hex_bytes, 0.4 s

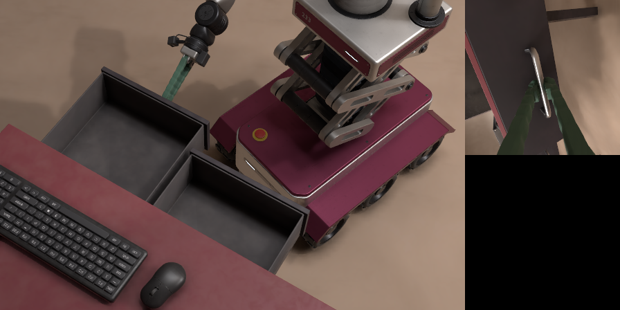R -154 1625 1137, -48 42 -77, 22 91 36, 5. Camera 2198, 2 86 51, 100 -2 0

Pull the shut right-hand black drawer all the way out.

804834790800800800FFF
